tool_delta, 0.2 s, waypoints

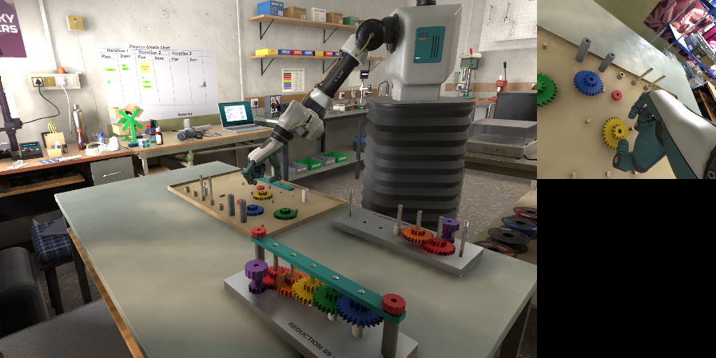R -23 298 900, -1 100 3, -95 0 -32, 22, tips 16 21 106, 17 73 108, 6 44 75, -9 40 66, -21 39 59. Base. Camera 1160, -1 30 95, 100 3 0

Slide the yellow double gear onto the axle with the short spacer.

R500500501500502502501t500500500i500500501m500501499r500500500l500500500 B500500500
